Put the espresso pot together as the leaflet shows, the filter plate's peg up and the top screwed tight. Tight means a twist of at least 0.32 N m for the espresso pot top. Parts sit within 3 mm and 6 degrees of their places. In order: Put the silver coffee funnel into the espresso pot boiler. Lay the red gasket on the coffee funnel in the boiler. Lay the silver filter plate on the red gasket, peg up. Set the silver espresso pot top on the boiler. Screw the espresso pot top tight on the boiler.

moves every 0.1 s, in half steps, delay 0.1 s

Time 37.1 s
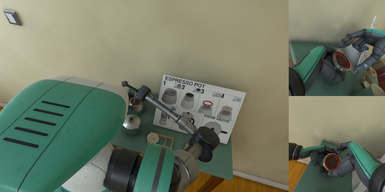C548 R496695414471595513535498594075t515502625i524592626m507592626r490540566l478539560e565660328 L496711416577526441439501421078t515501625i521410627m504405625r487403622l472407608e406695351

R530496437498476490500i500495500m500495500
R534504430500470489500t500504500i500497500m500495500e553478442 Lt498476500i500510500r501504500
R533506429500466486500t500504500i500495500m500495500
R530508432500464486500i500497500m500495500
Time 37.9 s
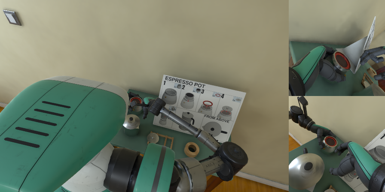C548 R507696390483599504496495600053t515513625i524581626m507580626r490540566l478539560e582653307 L496711416577526441439500421078t515501625i521410626m504405625r488403622l472407608e406695351

R528516436497464486500t500504500i500494500m500494500
R531520433500464486500t500503500i500493500m500494500
R531522430500466486500t499504500m500494500
R531528433500470489500t499505500i500495500m500494500
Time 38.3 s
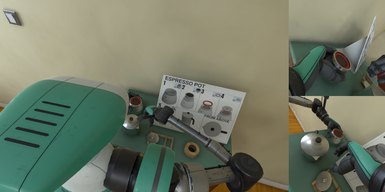C548 R513699376493600501471497596036t516521625i524571626m507572626r490540566l478539560e586648294 L496711416577526441439500421078t515501625i521410626m504405625r488403622l472407608e406695351

R526532442498476490500t500505500
R516534463498484493500t500504499i500497499m500498499
R508530480499490496500t500502500i500499500m500499500
R503518494t500501500
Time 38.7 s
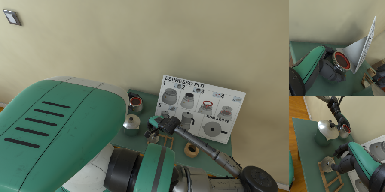C548 R519705365500600500455500589025t515526625i524566626m507567625r490540566l478539560e588644282 L496711416577526441439501421078t515501625i521410626m504405625r488403622l472407608e406695351

Ri500501500
hold
hold
R500516500499500501500
R501532499
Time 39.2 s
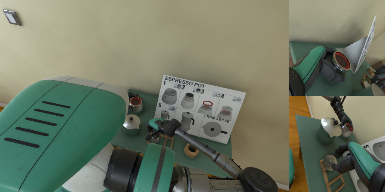C548 R519708364500600500453500588024t515527625i524566625m507566626r490540566l478539560e588644282 L496711416577526441439500421078t515501625i521410626m504405625r488403622l472407608e406695351

R501540499
R501534499
R500522500
hold
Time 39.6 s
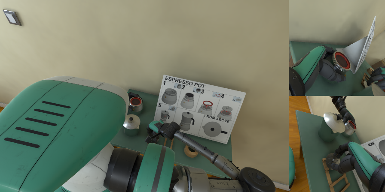C548 R519714364500600499453500588024t515527625i524566625m507566626r490540566l478539560e588646282 L496711416577526441439500421078t515501625i521410626m504405625r488403622l472407608e406695351

hold
Rt500504500i500497500m500497500
Rt500506500i500495500m500494500
Ri500495500
Rt500506500i500495500m500494500
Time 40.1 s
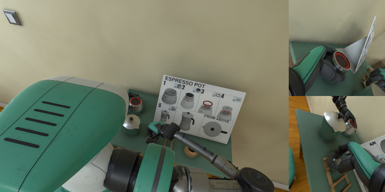C548 R519715364500600500453500588020t515529625i524564625m507563626r490540566l478539560e588647282 L496711416577526441439501421078t515501625i521410626m504405625r488403622l472407608e406695351

Rt500506500i500495500m500494500
Rt500506500i500494500m500494500
Rt500507499i500494500m500500499
Rt500502499i500494500
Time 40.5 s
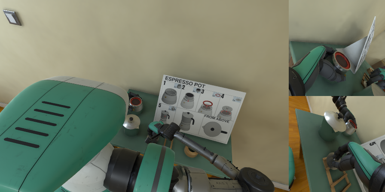C548 R519715364500600500453500588007t515535625i524557626m507557626r490540566l478539560e588647282 L496711416577526441439501421078t515501625i521410626m504405625r488403622l472407608e406695351

Rt500504499i499499500m500496499 Lt499476500m501507500r499505501
Rt501508497i499498498m499493498r500500498l500501498
Rt501509498m499494499r500500497l501500497
Rt501508498m500496499l501500497
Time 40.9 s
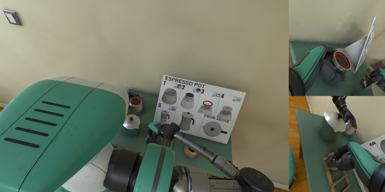C548 R519715364500600500453500588005t515536625i524555626m507557626r490540565l478539559e588647282 L496711416577526441439501421078t515501625i521410626m505405625r487403622l472407608e406695351

Rr500500497l501501498
Rm500496498r500500497l500501498 Li499510500r500504500
hold
Rr500501498l500501498
R500494500
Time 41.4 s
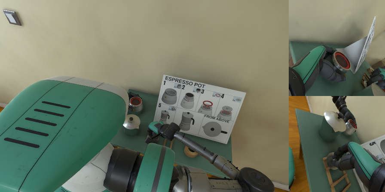C548 R519715364500600500453500588004t515536625i524555625m506556626r490540561l479540555e588647282 L496711416577526441439501421078t515501625i521410626m505405625r487403622l472407608e406695351

R500478500
R497454506
R492432514500498500500
R484424531500494500500e501486531
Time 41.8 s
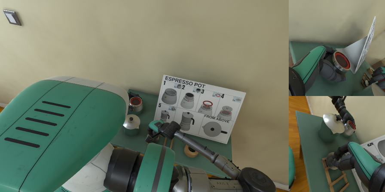C548 R519711364500600500453500588004t515536625i524555625m506556626r490541560l478541554e588646282 L496711416577526441439501421078t515501625i521410626m505405625r487403622l472407608e406695351

R474426550500492500500e498496554
R467438566500492500500e490504577
R462450574500492500500
R461460581500490500500
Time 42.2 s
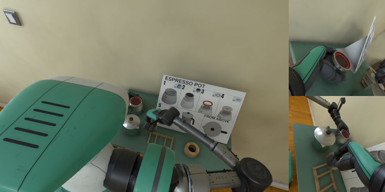C548 R515697373500600500449500586004t515537625i524555625m506556626r490541560l478541554e587645292 L496711416577526441439501421078t515501625i521410626m505405625r487403621l472407608e406695351

R458470584500490500500 Lm499507500r501505501l501501500
R456478586501490501500
R455482587503490500500
R458488587503492500500
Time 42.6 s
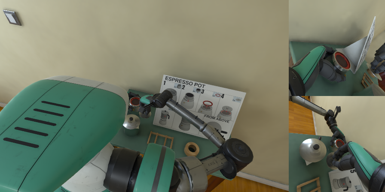C548 R507691389500600499444500583004t515537625i524555625m506556626r490541560l478541554e581647311 L496711416577526441439501421078t515501625i521410626m504405625r488404622l472408608e406695351

R456494589501492499500
R459500583501492499500e448498572
R462506574t499507498m500495498
R473512557503496500500
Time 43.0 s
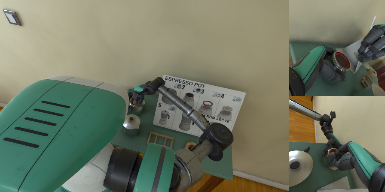C548 R498689407501600499438501579004t515537625i524555625m506556626r490541560l478541554e571648327 L496711416577526441439501421078t516501625i521410626m504406625r488404622l473408608e406695351

R482518536 Lr500503500l499499500
R493516519
hold
hold
